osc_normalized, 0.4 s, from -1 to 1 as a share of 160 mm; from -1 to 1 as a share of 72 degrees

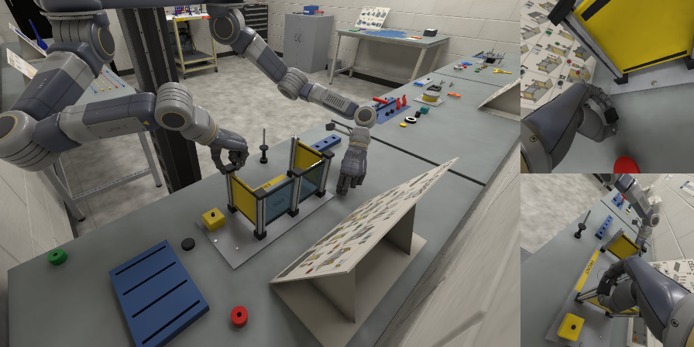R 425 -37 175, 0 1 -100, 2 100 1, 21, tips 15 27 124, 24 62 125, 6 63 124, -10 42 56, -22 41 51. L 580 307 16, 0 0 -100, -47 88 0, 36, tips 15 -22 124, 23 -72 125, 6 -73 125, -10 -40 66, -21 -39 59. Base. Camera 875 -306 568, -60 50 -63, 64 77 0

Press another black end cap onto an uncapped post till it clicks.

[0.001, -0.006, 0.037, 0.000, 0.000, 0.000, 0.85, -0.019, -0.156, 0.048, 0.012, 0.065, 0.023, 0.004, 0.053, 0.017, 0.000, 0.000, 0.000, 0.000, 0.000, 0.000, 0.000, 0.003, -0.011, 0.000, 0.000, 0.000, 0.40, -0.001, -0.024, 0.001, -0.001, 0.022, 0.000, 0.000, 0.025, 0.000, 0.000, 0.000, 0.000, 0.000, 0.000, 0.000, 0.000, 0.000, 0.000]
